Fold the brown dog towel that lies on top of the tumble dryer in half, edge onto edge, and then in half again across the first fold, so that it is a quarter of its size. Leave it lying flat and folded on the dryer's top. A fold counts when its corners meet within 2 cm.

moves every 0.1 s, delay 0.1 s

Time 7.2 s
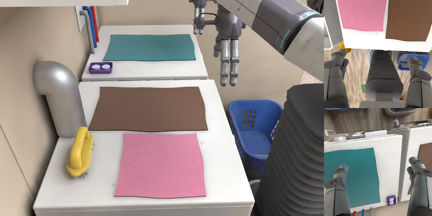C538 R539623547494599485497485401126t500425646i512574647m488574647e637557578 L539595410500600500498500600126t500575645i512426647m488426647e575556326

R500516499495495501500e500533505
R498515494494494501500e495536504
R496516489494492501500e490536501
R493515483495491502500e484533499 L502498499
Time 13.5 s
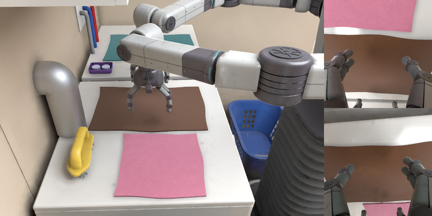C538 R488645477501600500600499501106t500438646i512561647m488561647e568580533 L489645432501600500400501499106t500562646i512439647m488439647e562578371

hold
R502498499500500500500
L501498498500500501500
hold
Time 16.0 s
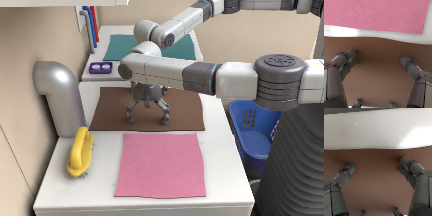C538 R488658476500600500600500500095t500441645i512553646m488553646e567586531 L488658432501600500400501499093t500558645i512448646m488448646e563586376

Rt500506501i500493501m500493501 Lt500495501i500507501m500507501
Rt500506500 Lt500494501i500507501
R501502500t500506500i500494500m500495500 Lm500506500
Rt500506500m500495500 L502503499500501500500t500494500i500506500
Rt500506500i500494500m500495500 Lt500494500m500506500
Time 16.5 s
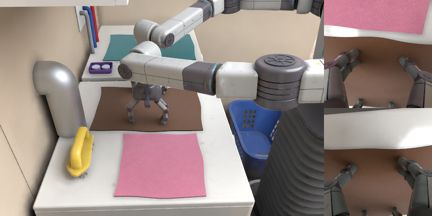C538 R488658477501600500600499500089t500444645i512550646m488550646e567586530 L488658432501600500400501499088t500556645i512451646m488451646e563586376

Ri500494500m500494500 L502503498500500500500t500493500i500505500
Rt500506500 L501503498i500506500m500506500
Rt500506501i500494501m500494501 Lt500494501
Rt500506501i500494501 Lt500494501i500506501m500506501
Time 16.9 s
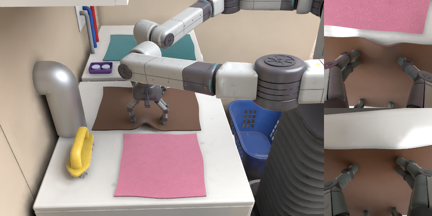C538 R488658477501600501600499500083t500447645i512547646m488547646e567586530 L488658432501600500400501500081t500552645i512454646m488454646e563586376

Rt500506500i500494500m500494500 Li500506501
Ri500495500m500495500 Lt500494500
Rt500505500i500495500m500495500 Li500505500m500505500
Rt500505500i500495500m500495500 Lt500495500i500505500
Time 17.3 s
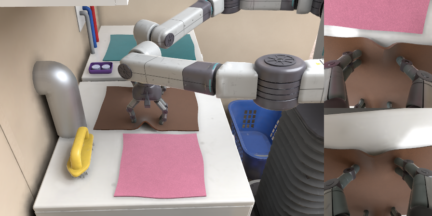C538 R488658477501600500600499500076t500451645i512542646m488545647e567586530 L488658432501600500400501500075t500549645i512458647m488455647e563586376

Rt500505500m500495500 Lt500495500
Rt500506500i500495500m500495500 Lt500495500i500505500m500505500
Ri500495500m500495500 Lt500495500
Rt500506500m500495500 Lt500494500i500505500m500505500
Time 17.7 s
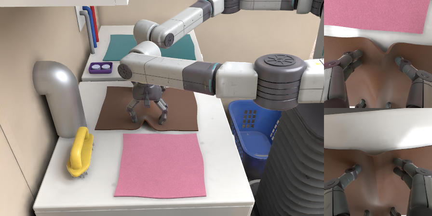C538 R488658477501600500600499500068t500455645i512539646m488541646e567586530 L488658432501600500400501500071t500546645i512460646m488457646e563586376

Ri500495500m500495500 Lt500495500i500505500m500505500
Rt500505500m500495500 Lt500495500i500505500m500505500
Rt500505500i500495500m500495500 Lt500495500i500505500m500505500
Rm500495500 Lt500495500i500505500m500505500
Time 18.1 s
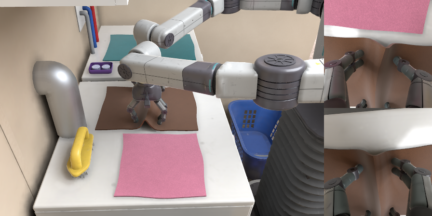C538 R488658477501600500600499500059t500460645i512535646m488537646e567586530 L488658432501600500400501500061t500541645i512463646m488462646e563586376

Rt500505500i500496500m500495500 Lt500495500i500505500m500505500
Ri500496500m500495500 Lt500495500i500505500m500505500
Rt500505500i500496500m500495500 Lt500495500m500505500
Ri500496500m500495500 L502502498t500495500i500505500
Rt500504500i500496500m500495500 Lt500495500m500505500
Rt500504500i500496500m500495500 L501502498t500495500i500505500
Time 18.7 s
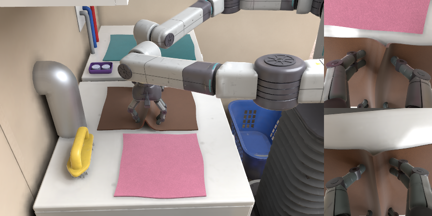C538 R488658477501600500600499500050t500465645i512531646m488532646e567586530 L488658432501600500400501500052t500536645i512467646m488467646e563586376

Rt500504500i500496500m500495500 Lm500504500
Rt500504500i500496500m500495500 Lt500496500i500504500m500504500
Rt500504500i500496500m500495500 Lt500496500i500504500m500504500
Rt500504500i500496500m500495500 Lt500496500i500504500m500504500
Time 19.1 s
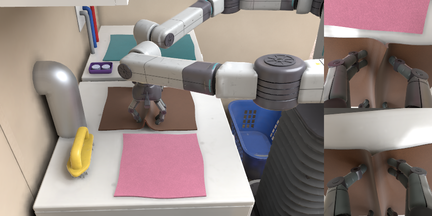C538 R488658477501600500600499500044t500467645i512527646m488529646e567586530 L488658432501600500400501500045t500532645i512470646m488470646e563586376

Rt500504500m500495500 Lt500496500i500504500m500504500
R502502499t500504500i500496500m500495500 Lt500496500i500504500m500504500
R502500499t500504500m500495500 L502500498t500496500i500504500m500504500
R503497500t500504500i500497500m500495500 L503497498t500496500i500504500m500504500
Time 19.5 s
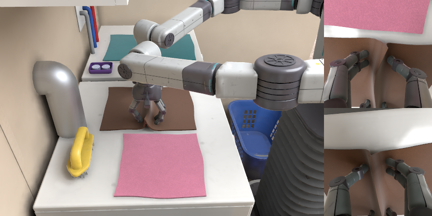C538 R488658476501600500600499500036t500471645i512523646m488524646e567586531 L488658432501600500400501500037t500528645i512473646m488474646e563586376

R503495500t500504500i500497501m500495500 L503495498t500496500i500504500m500504500
R502494500t500504500i500497501m500495500 L502494498t500496500i500504500m500504500
R502494499t500504500i500496500m500495500 L502493499t500496500i500504500m500504500
R502494499t500504500i500495500m500495500 L503494499t500496500i500504500m500504500
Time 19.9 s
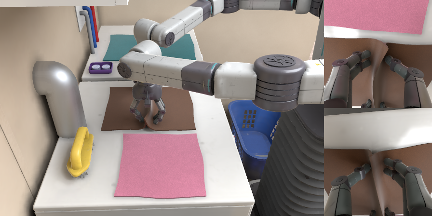C538 R488657477501600501600499500027t500475645i512520647m488519646e567585531 L488657431501600500400501500028t500523645i512478646m488478646e563585375

Rt500504500i500495500m500495500 L502496499t500496500i500504500m500504500
R501497500t500504500i500495500m500495500 L502497499t500496500i500504500m500504500
Rt500504500i500495500m500495500 Lt500496500i500504500m500504500
R501497499t500504500i500495500m500495500 L502498499t500496500i500504500m500504500
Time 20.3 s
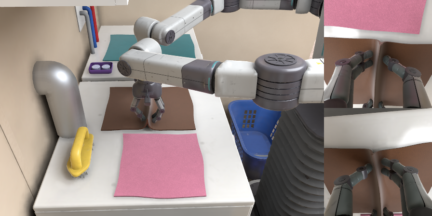C538 R489655477501600501600499500015t500481645i512513647m488512647e568585532 L489655432501600500400501500017t500518645i512483646m488483646e563584374

Rt500504500i500495500m500495500 L502498499t500496500i500504500m500504500
Rt500504500i500495500m500495500 Lt500496500i500504500m500504500
Rt500504500i500495500m500495500 L502498499t500496500i500504500m500504500
Rt500505500i500495500m500494500 Lt500496500i500504500m500504500
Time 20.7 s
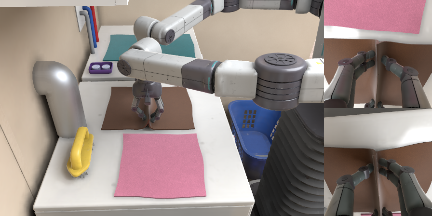C538 R489655477501600501600499500007t500484645i512508647m488508647e568585531 L489655432501600500400501500009t500514645i512487646m488487646e563584374

Rt500506500i500494500m500493500 Lt500495500i500504500m500504500
Rt500502499i500493499m500493499 Lt500494500i500505500m500505500
Rt500507497i500494497m500493497 Lt500498499i500506499m500506499
Rt500512495i500492496m500490495 Li500507499m500507499
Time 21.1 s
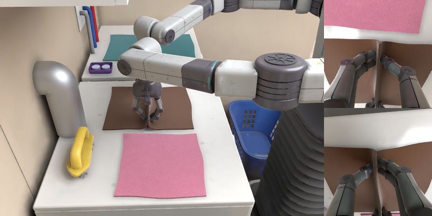C538 R489655476501600500600499500006t500483647i512506648m488506649e567585531 L489655432501600500400501500006t500512647i512488648m488489648e563584374

Rt500515495i500491496m500489495 L503498498i500508499m500508499
L504498498i500508499
L503498498t500496499i500508499m500508499
Rt500513495 L502498498t500494498i500505498m500505498
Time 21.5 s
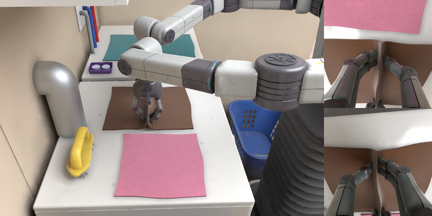C538 R489655477501600500600499500004t500484647i512505648m488505648e567585531 L489655432501600500400501500006t500515647i512492648m488493648e562584373

Rm500490495 Lt500489496i500507496m500507496
Lt500485494i500510495m500510495
hold
R501496499 L502496498
R501485499500501502500 L502486498500500502500
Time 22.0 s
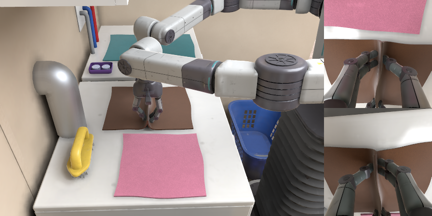C538 R489655477501600500600499500004t500484647i512506648m488506648e567585531 L489655431501600500400501500005t500515647i512492648m488493648e562584373

R500474499500501503500 L501475499500500503500
R499466500500500504500 L499466499500500504500
R497462499500499506500e500484502 L497462499500500505500
R493459499500500508500e500483502 L493459499500500508500
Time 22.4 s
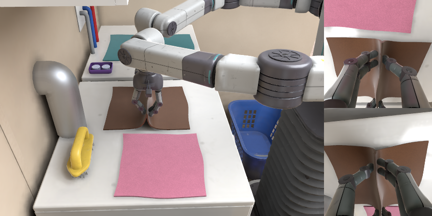C538 R488646476497600500600503500004t500484647i512505648m488506648e568581534 L488646431497600500400497500005t500515647i512492648m488494648e562579370

R489459499500500509500e501485501 L490459499500500510500
R484460499500500511500 L484460498500500511500
R479462499500500512500m500490496 L480463499500500512500
R477471499500500512500 L478471499500500512500
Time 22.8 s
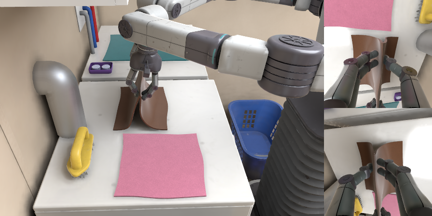C538 R482629476483599500599517500004t500484647i512505648m488505648e569574536 L483628431483599500401483500005t500516647i512493648m488494647e562569367

R475477499500500512500 L475477498500500512500
R477484499500500510500 L477484498500500510500
R481488499500500508500 L481487498500500508500
R490492499500500505500 L490492499500500505500
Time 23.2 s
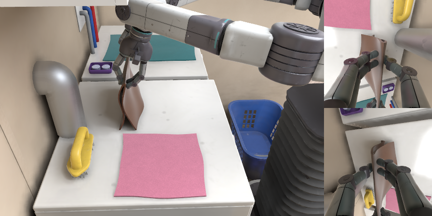C538 R471619476468595500595532500004t500484647i512505648m488505647e568572534 L472619431468595500405468500005t500516647i512493647m488495647e563565370

hold
hold
R502499499500500501500
hold
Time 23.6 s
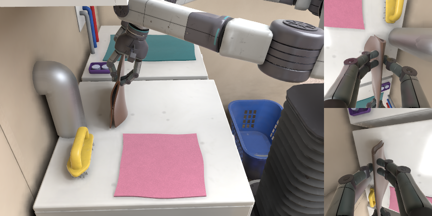C538 R468617476464593500593536500004t500484647i512505648m488505647e568572533 L469617431464593500407464500005t500516647i512493647m488495647e563564371

hold
hold
hold
hold
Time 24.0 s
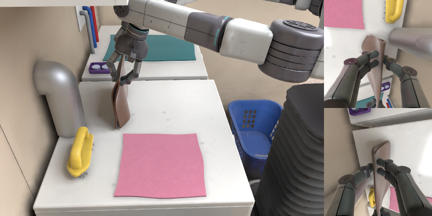C538 R468617476463593500593537500004t500484647i512505648m488504647e568572533 L469617431464593500407464500005t500516647i512493647m488495647e563564371

hold
hold
hold
hold
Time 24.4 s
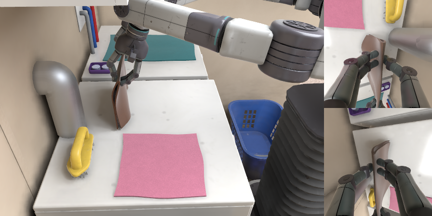C538 R468617476463593500593537500004t500484647i512505648m488504647e568572533 L469617431464593500407464500005t500516647i512493647m488495647e563564371

hold
hold
hold
hold
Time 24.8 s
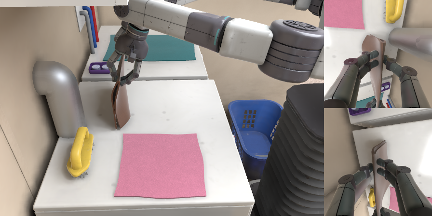C538 R468617476463593500593537500004t500484647i512505648m488504647e568572533 L469617431464593500407464500005t500516647i512493647m488495647e563564371

hold
hold
hold
hold
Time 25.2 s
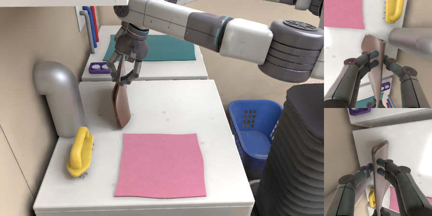C538 R468617476463593500593537500004t500484647i512505648m488504647e568572533 L469617431464593500407464500005t500516647i512493647m488495647e563564371

hold
hold
hold
hold
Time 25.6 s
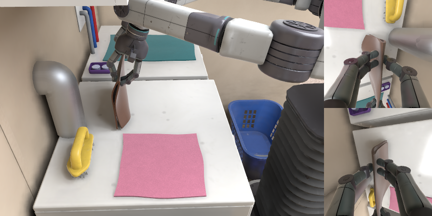C538 R468617476463593500593537500004t500484647i512505648m488504647e568572533 L469617431464593500407464500005t500516647i512493647m488495647e563564371

hold
hold
hold
hold
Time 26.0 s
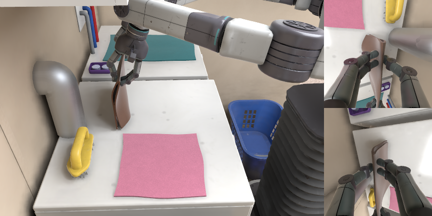C538 R468617476463593500593537500004t500484647i512505648m488504647e568572533 L469617431464593500407464500005t500516647i512493647m488495647e563564371

hold
hold
hold
hold
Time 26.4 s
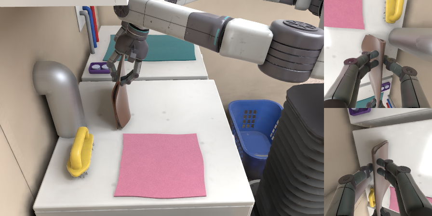C538 R468617476463593500593537500004t500484647i512505648m488504647e568572533 L469617431464593500407464500005t500516647i512493647m488495647e563564371

R512500500500500502500 L512501499500500503500
R523503500500500505500e509502519 L523503499500500505500
R531506500500500506500e514503525 L531505499500500506500e502492468
R533507499500500507500 L534507499500500507500
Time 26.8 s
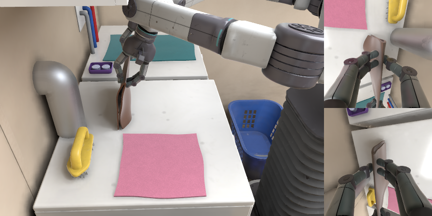C538 R474619476459591500591541500004t500483647i512505648m488504647e571572538 L474619431459591500409459500005t500516647i512494647m488495647e563563364

R536511500500500507500 L537511500500500507500
R538515500500500507500 L538515500500500507500
R537518499500500506500 L537518499500500506500
R535521499500500506500 L536520499500500505500m500508497
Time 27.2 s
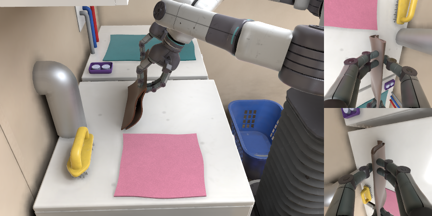C538 R489625476449586500586551500004t500483647i512504647m488504647e579576550 L490625431449586500414449500005t500517648i512494647m488495647e565559351

R533523500500500506500 L534522499500500505500
R533525500500500505500 L532524500500500505500
R533526500500500504500 L532526500500500505500
R531525500500500504500 L532526500500500504500
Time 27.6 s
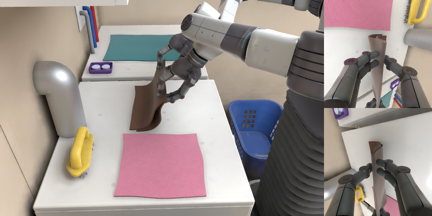C538 R504635476442582500582558500004t500483647i512504647m488504647e587582558 L504635431442582500418442500005t500517648i512494647m488495647e566559346

R530524500500500504500e511510508 L531525499500500503500e499504502
R528522499500500504500 L528522499500500503500
R525520500 L525519500500500503500
R521517500500500502500 L522517499500500502500
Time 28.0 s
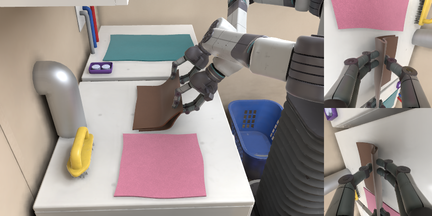C538 R516646476438578500578562500004t500483647i512504647m488504647e592587562 L517646431438579500421438500005t500517648i512495647m488495647e566561346

R518514500 L518514499500500502500
R515512499501500501500 L515512499
R508506499 L509506499
R503501499
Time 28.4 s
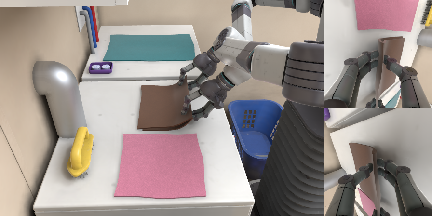C538 R523653477437577500577563501004t500483647i512504647m488504647e595591564 L523652431437577500423437500005t500517648i512494647m488495647e565563347

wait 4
L500498499
hold
hold
hold
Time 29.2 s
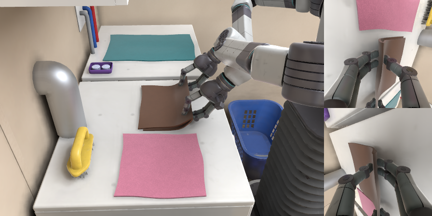C538 R523653477437577500577563501004t500483647i512504647m488504647e595591564 L523652431437577500423437500005t500517648i512494647m488495647e565564347

R501498499t500512495i500495497m500494497
R501497499t500504497i500505499m500505499
R501497495499500501500t500494498i500517500m500517500
R501497491t500491499i500519500m500520500
R501497488497500500500t500490500i500516500m500517500
R501497485495500500500t500495500m500508500
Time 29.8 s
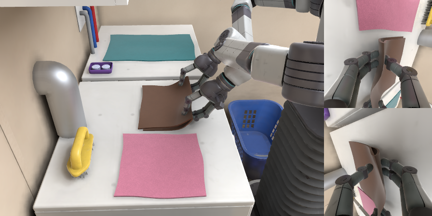C538 R523652474436577499577564500026t500477646i512520647m488520647e594592562 L523652431437577500423437500005t500517648i512494647m488495647e565564347

R502498482494500501500i500503500
R502498479492500501500
R501497477491500501500
R501496476491500501500
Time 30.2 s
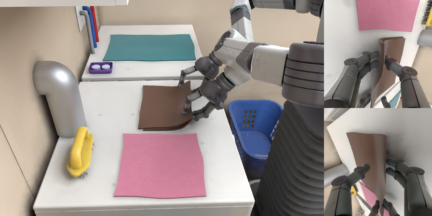C538 R523652467436576493577564494034t500474646i512525647m488525647e592593561 L523652431437577500423437500005t500517648i512494647m488495647e565564347

R502496478492500501500
R502496480493500501500e493503492
R501495483495500501500e493501493
R501495485496500501500e494502494
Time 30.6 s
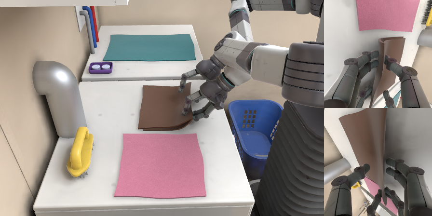C538 R523651458435574484576564486034t500474646i512525647m488525647e590596558 L523652431437577500423437500005t500517648i512494647m488495647e565564347

R501497492497500501500
R501498497
hold
L501498500
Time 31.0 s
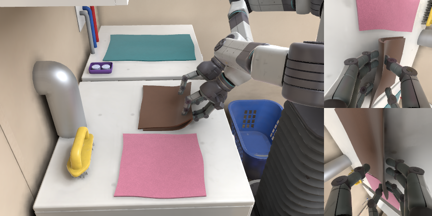C538 R523650454434572481575564483034t500474646i512525647m488525647e588596556 L523652431437577500423437500005t500517648i512494647m488495647e565564347

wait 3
L502497499t500485494i500508497
L503495499t500499500i500493503m500493503
L505493499t500531504i500462506m500462506
L508492498t500553499i500444503m500440502
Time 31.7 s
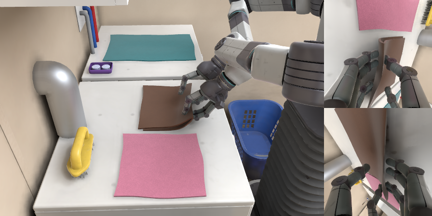C538 R523650454434572481575564483034t500474646i512525647m488525647e588596557 L524651431437577500423437500006t500517648i512493647m488494648e565563347

R501498499 L511489496500500499500t500553496i500445497m500442496
L515487494500500498500t500530494i500463493
R501497499 L518484492500500495500t500512496
L518481491500501492500t500504498e507488485
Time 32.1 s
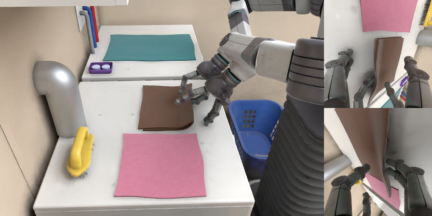C538 R523649454434572481575564483034t500474646i512525647m488525647e588596557 L529647430438579500421438500126t500573647i512430648m488430648e567560343

R501497499 L511477489500507492500
R501497499501500500500 L505474489500514493500
R501497499501500501500 L502476490499517493500
R501497499501500501500 L500480492499517493500
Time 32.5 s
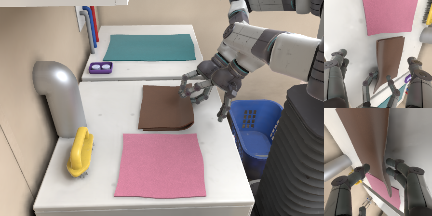C538 R523649454434572481575564483034t500474646i512525647m488525647e588596556 L533639426447585506416447509126t500575645i512426647m488427647e571556335

R500497500502501501500 L500486496498517493500
R500496499502501501500 L498492499497517493500
R500496499502500502500 L492495501497518493500
R500496500502500502500 L486497502497517493500
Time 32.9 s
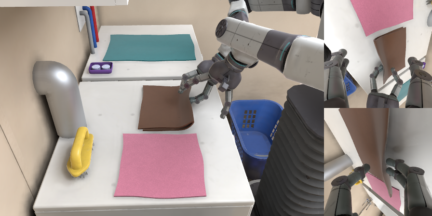C538 R523648454433572483574566484034t500474646i512525647m488525647e587596556 L533633424459590515416456533126t500576645i512426647m488427647e575556327

R501496500502500501500 L480498504496517493500
R501496500502500501500 L477498506495517493500
R501497500503501502500 L474498507495517493500
R500497499 L473498508495517494500
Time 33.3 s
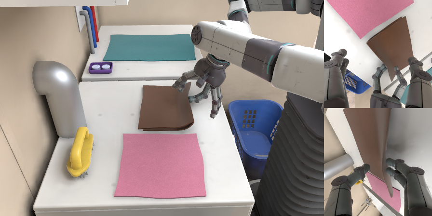C538 R522647454431571485572568486034t500474646i512525647m488525647e586596555 L525632426474595518423468556126t500576645i512426647m488427647e572560329

R500497499502500501500 L474499509496517495500
R501496500502500502500 L476498510495517495500
R501497500502500502500 L481498511495517496500
L485499512495518497500
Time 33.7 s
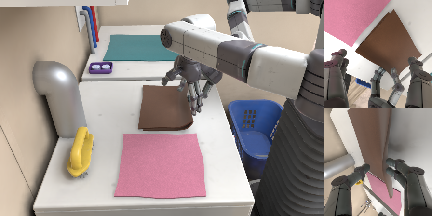C538 R522646454429569488570570488034t500474646i512525647m488525647e585596553 L512632431489598515440481578126t500576645i512426647m488427647e566565343

R501498499502500501500 L487500514495518498500
R501497499 L489501516495518498500
L490503519495518498500
R501498499501501501500 L491505521495517499500
